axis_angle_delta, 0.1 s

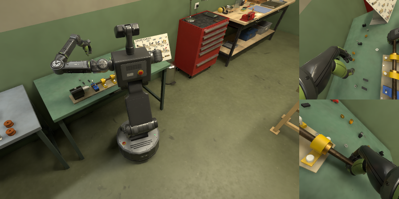R 347 53 891, 0 0 -100, 94 35 0, 0, tips 14 39 123, 19 50 124, 4 45 124, -13 48 121, -29 57 110. L 399 319 1155, 0 0 -100, -87 50 0, 26, tips 15 -26 124, 24 -67 125, 6 -67 125, -10 -40 66, -21 -39 59. Base. Camera -1131 228 1980, 67 -22 -71, -31 -95 0

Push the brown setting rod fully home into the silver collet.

right position: -0.2 0.6 0.2; rotation: -0.14 -0.10 -0.98 0.5; thumb: 0.3 2.4 -1.0; index: 0.1 -1.3 -0.6; middle: 0.1 -0.3 -0.3; ring: 0.1 -0.1 -0.1; little: 0.1 -0.6 -0.2
left position: 0.0 0.0 0.0; rotation: 0.92 0.37 -0.07 0.1; gripper: 2.6; thumb: 0.0 0.0 0.0; index: 0.0 0.0 0.1; middle: 0.1 0.0 0.0; ring: 0.0 0.0 0.0; little: 0.0 0.0 0.0
base: 0.0 0.0 0.0
